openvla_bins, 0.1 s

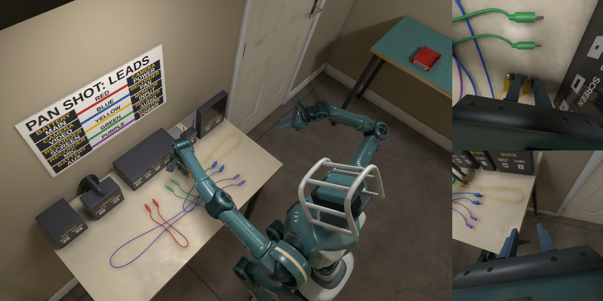R 265 -123 1494, -67 25 70, 28 -79 55, 38. L -202 91 1470, -10 54 84, -70 -64 32, 25. Base. Camera 1316, 10 -54 -83

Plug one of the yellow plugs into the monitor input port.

128 128 128 128 128 128 88 128 128 128 128 128 128 4 128 128 128
